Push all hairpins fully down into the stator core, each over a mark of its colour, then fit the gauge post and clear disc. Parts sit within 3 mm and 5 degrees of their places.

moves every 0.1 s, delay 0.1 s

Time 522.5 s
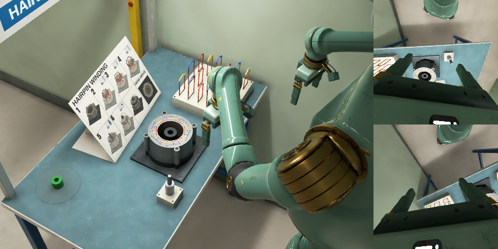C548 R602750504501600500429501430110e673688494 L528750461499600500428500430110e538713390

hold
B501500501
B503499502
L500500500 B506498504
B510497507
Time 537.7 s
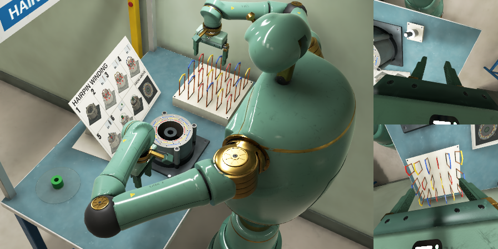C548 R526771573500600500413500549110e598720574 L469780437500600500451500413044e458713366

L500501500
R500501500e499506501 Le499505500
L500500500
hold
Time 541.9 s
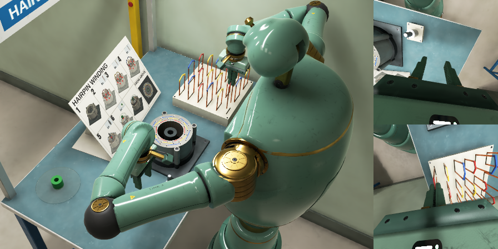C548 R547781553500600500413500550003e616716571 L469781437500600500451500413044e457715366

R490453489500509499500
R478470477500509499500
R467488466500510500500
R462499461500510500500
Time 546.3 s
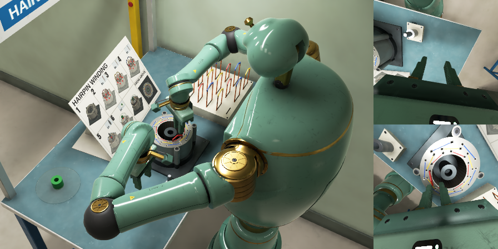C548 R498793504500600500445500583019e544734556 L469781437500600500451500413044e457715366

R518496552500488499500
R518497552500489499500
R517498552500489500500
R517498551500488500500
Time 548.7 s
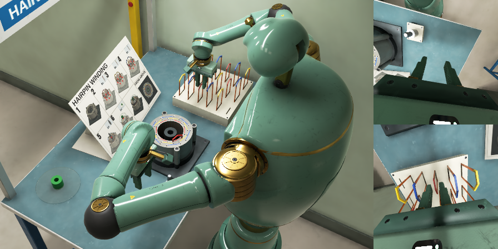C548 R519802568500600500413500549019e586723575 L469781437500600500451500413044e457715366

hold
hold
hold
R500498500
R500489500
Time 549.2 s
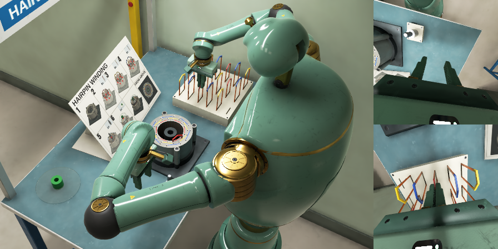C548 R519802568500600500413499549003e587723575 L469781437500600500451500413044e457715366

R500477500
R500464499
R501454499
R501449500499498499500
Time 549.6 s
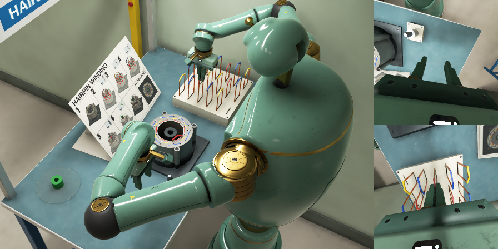C548 R519790568499600501413499549003e588719576 L469781437500600500451500413044e457715366

R500448499499496499500
R499448496500494499500
R497451489500491499500
R493466474500489499500
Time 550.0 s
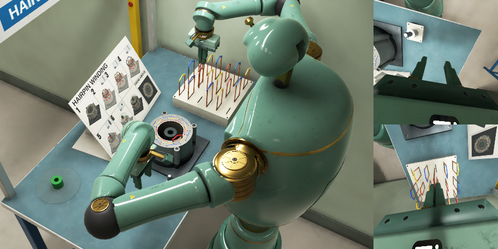C548 R519768567499600500409499542003e590711576 L469781437500600500451500413044e457715366

R489482459500489500500
R486493452500489500500
R485499449500489500500
R485501448499489500500
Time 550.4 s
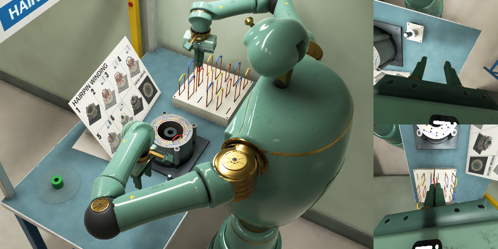C548 R514761549500600501403500526003e582707576 L469781437500600500451500413044e457715366

R485501449499489500500
R486501449499489500500
R486502450500489500500
R486502450500490500500
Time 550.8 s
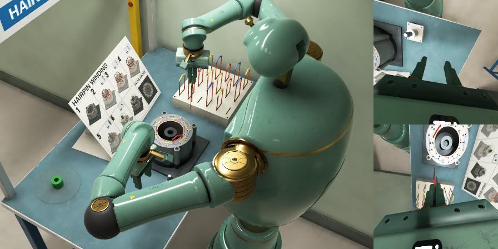C548 R508761527500600500401500510003e566708573 L469781437500600500451500413044e457715366

R487503453499491501500
R490508464499494501500
R493514476
R497518489
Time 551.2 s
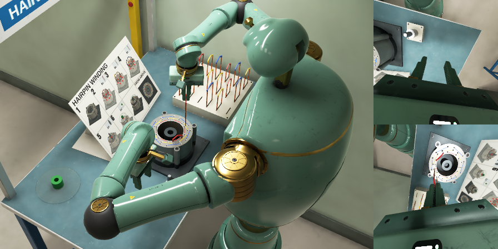C548 R502764509500600500400500499003e549709565 L469781437500600500451500413044e457715366

R500520497e498515498
R500513500e501512500
hold
hold
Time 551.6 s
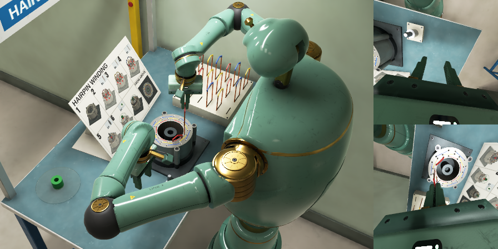C548 R502771507500600500400500499003e547715564 L469781437500600500451500413044e457715366

hold
R501500503500499500500
R502501505
R502502504
R501502501
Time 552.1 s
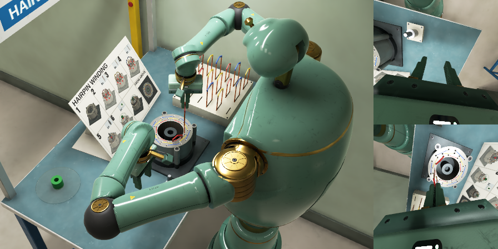C548 R502771508500600500400500498003e548715564 L469781437500600500451500413044e457715366

R500503499
R500505499
R500509500
R501513500
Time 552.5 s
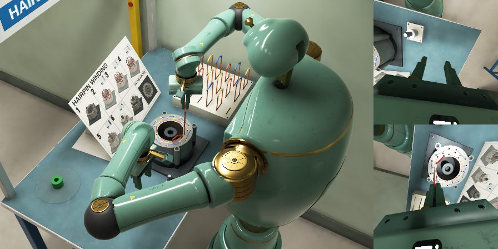C548 R502773509500600500400500498003e548716564 L469781437500600500451500413044e457715366

R501519500
R500526500
R500533500
R500537500
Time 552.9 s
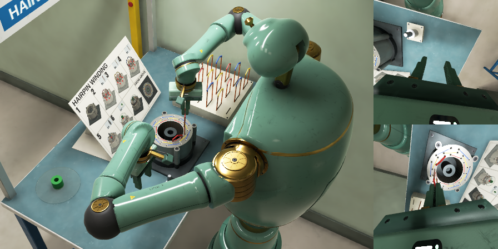C548 R502781509500600500400500498003e548720564 L469781437500600500451500413044e457715366

R501535500
R501530499
R501523499
R500514500500500500516
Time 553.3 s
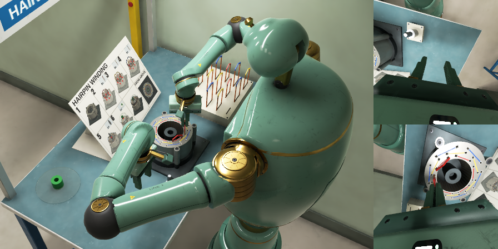C548 R502797509500600500400500498003e549729562 L469781437500600500451500413044e457715366

R500506500
hold
hold
hold
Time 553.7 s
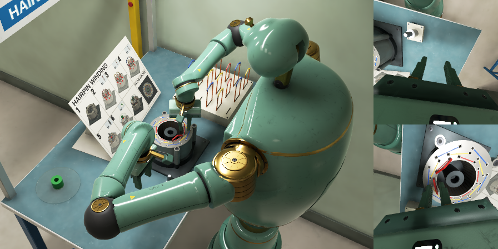C548 R502801509500600500400500498019e549731561 L469781437500600500451500413044e457715366

hold
R501488500
R503477503
R512478517500503500500e519489514
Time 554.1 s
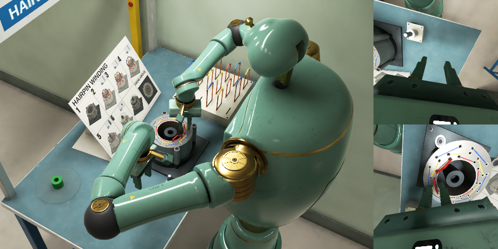C548 R502799509500600500400500498019e549730562 L469781437500600500451500413044e457715366

R523486532500507500500
R529493540500509500500
R530497542500510500500
R530498542500511499500
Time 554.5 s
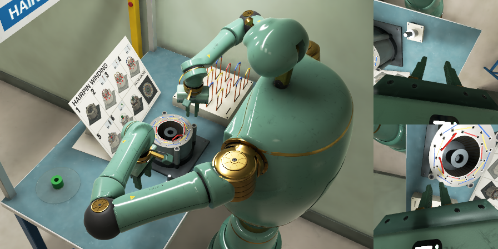C548 R511792521499600500400499507019e562725570 L469781437500600500451500413044e457715366

R530499542500511499500
R530499542500510500500
R531499542500510500500
R531499543500510499500
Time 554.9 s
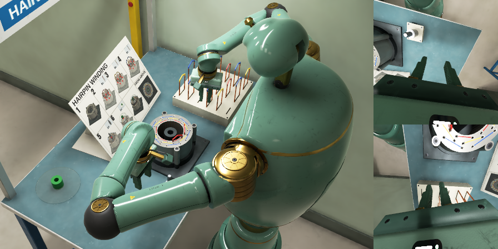C548 R523791539499600500403500523019e584721575 L469781437500600500451500413044e457715366

R530499542500510499500
R529498542501511500500
R529498542501511500500
R530499541500509499500
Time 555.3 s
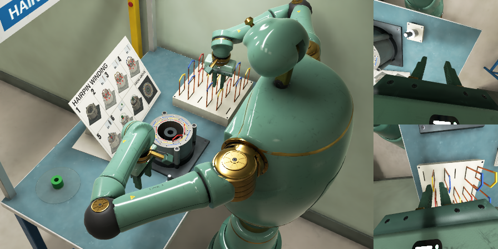C548 R536791558499600500407500538019e604717575 L469781437500600500451500413044e457715366

R528501539500508499500
R519508527500505500500
R510513515
R504510506
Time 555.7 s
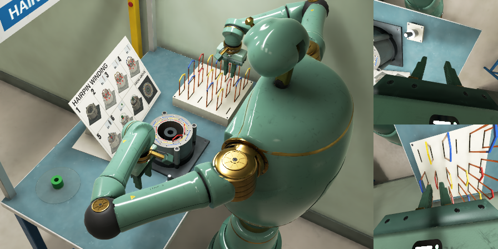C548 R548792574500600499412500548019e615714572 L470780437500600500451500413044e457715366

hold
hold
hold
hold
R500506500
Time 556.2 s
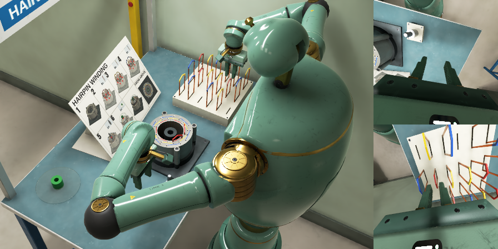C548 R549795576500600500413500548019e616714572 L469781437500600500451500413044e457715366

R500512500
R500515500
R500514499
R501510499
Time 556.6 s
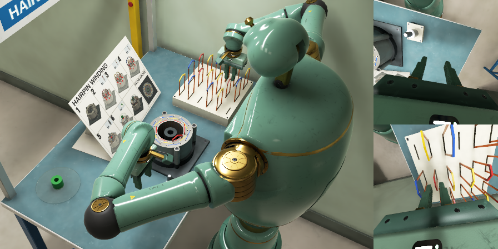C548 R548799576500600500412500548019e614715572 L469781437500600500451500413044e457715366

R501504500
R500501500
hold
hold
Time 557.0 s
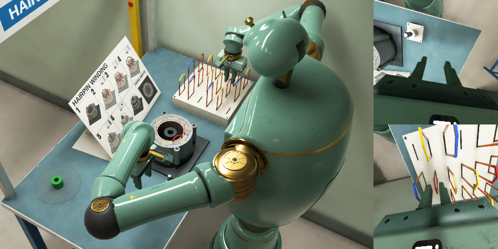C548 R549802576500600500413500548019e613716572 L469781437500600500451500413044e457715366

R500499500500500500482
hold
hold
hold
R500498499
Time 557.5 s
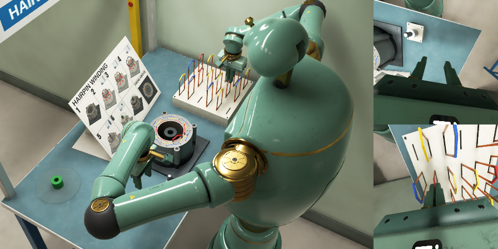C548 R548802576500600500413500548003e613716572 L469781437500600500451500413044e457715366

R500488499
R501476500
R501462500
R500451500
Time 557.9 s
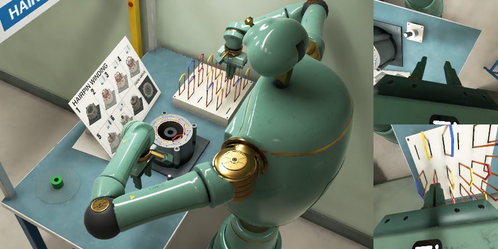C548 R549794576500600500413500548003e615715572 L469781437500600500451500413044e457715366

R500448500500496500500
R500449499500490499500
R500455498500485499500
R497462497500482500500
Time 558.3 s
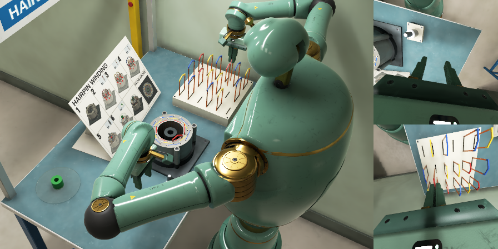C548 R548772576500600500408500539003e620710570 L469781437500600500451500413044e457715366

R491470491500481500500
R484477483500481499500
R479487477500481499500
R476495474500481500500
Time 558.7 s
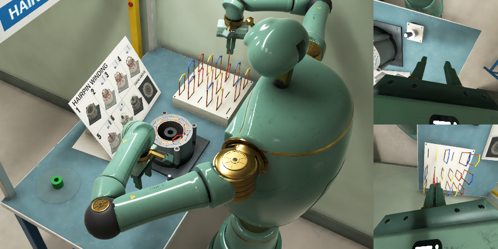C548 R544760570500600500401500512003e617709572 L470781437500600500451500413044e457715366

R476500473499481500500e471501508
R476501474499481500500e470500507
R476500474500481500500e469501506
R476501473500481500500e468501505
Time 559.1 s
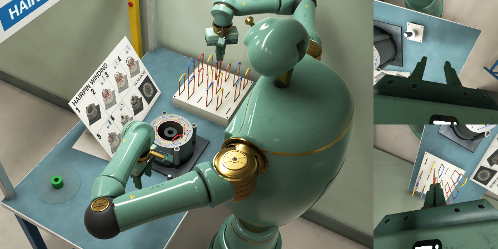C548 R533760559501600500402501483003e604710575 L469781437500600500451500413044e457715366

R475501473500481501500
R475500473500481501500
R476500473500481500500
R476501473500481500500
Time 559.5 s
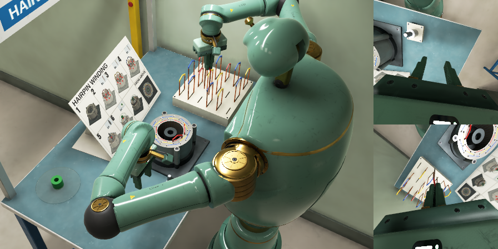C548 R522761547500600500411500455003e589710576 L469781437500600500451500413044e457715366

R476501474499481500500
R476500474499481500500
R476500474500481501500
R476501473500481501500
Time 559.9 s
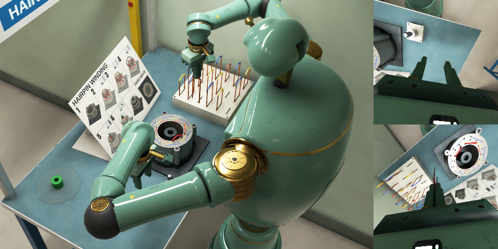C548 R511761535501600500428500431003e573710575 L469781437500600500451500413044e457715366

R475501471500481500500
R475501472500483500500
R478507476500488501500
R483513481500494501500
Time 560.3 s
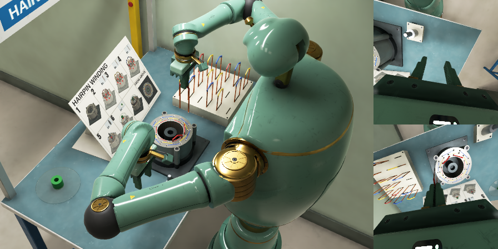C548 R500762523501600500449501414003e557709569 L469781437500600500451500413044e457715366

R491518489
R498520497
R501513501
hold
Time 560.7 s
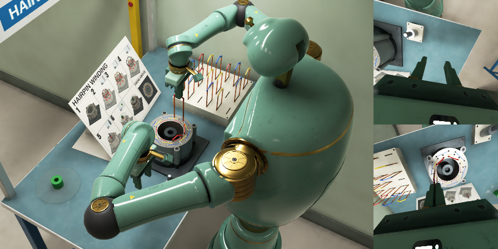C548 R497770519500600500452500413003e551713566 L469781437500600500451500413044e457715366

hold
hold
hold
R497501501
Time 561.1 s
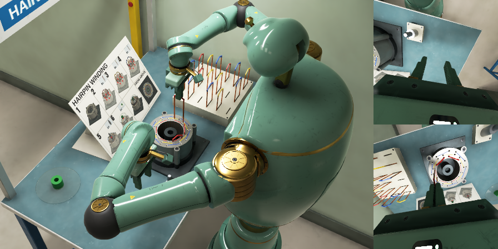C548 R497771519500600500451500413003e551714566 L469781437500600500451500413044e457715366

R495502503
R497502502
R499502500
R500503500
